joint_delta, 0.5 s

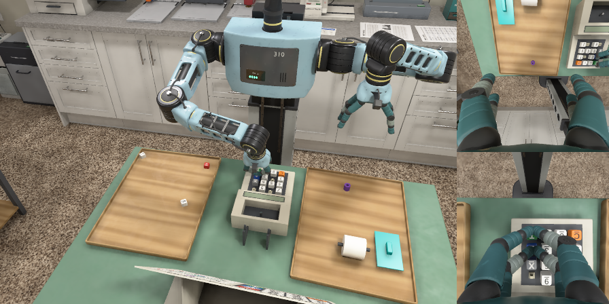R joints 73 12 -86 87 97 -97 -16, 353 15 65, -42 -2 -91, -3 100 0, 0, tips 19 -5 131, 19 6 132, -19 7 131, -19 -4 130. L joints 105 77 -73 120 -70 115 -42, 357 314 300, 0 0 -100, 0 -100 0, 112, tips 19 66 131, 19 -66 131, -19 -66 131, -19 66 131. Torso joints 725. Base. Camera 1225 159 909, -73 -20 -66, -24 97 -4

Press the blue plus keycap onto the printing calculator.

R504502506505506493504527t500483500i500516500m500515501r500482502 L501501501502501500501500 B500500500
